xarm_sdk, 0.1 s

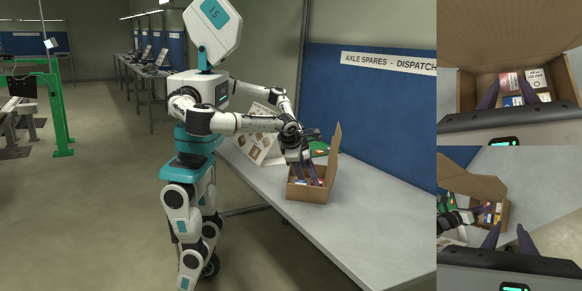R 524 -192 186, 23 49 -84, 3 -87 -50, 44. L 588 51 43, 45 1 -89, 3 -100 0, 52. Base. Camera 558 -1372 700, -28 90 -34, 95 30 0
right.set_servo_cartesian([524.3, -192.5, 186.4, -149.3, -12.2, -5.4])
right.set_gripper_position(292)
left.set_servo_cartesian([587.6, 50.5, 42.8, -179.9, -26.9, 1.5])
left.set_gripper_position(343)
base.move(0.0, 0.0, 0.0)

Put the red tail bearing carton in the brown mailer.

right.set_servo_cartesian([524.0, -192.4, 185.9, -149.3, -12.1, -5.4])
left.set_servo_cartesian([587.1, 52.4, 26.6, -180.1, -26.9, 1.6])
left.set_gripper_position(317)
